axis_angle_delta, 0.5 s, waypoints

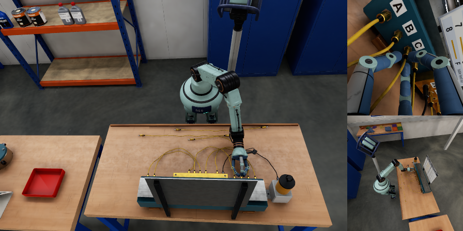R 633 210 60, 98 0 -17, 8 -87 49, 13, tips 0 -15 146, 12 7 146, -12 8 146. Base. Camera 1204 -18 1310, -62 -11 -78, -6 99 -10

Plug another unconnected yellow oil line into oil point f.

position: -1.0 0.0 0.9; gripper: 1.9; thumb: 0.0 -0.2 0.0; index: 0.3 0.1 0.0; middle: -0.3 0.1 0.1
base: 0.0 0.0 0.0
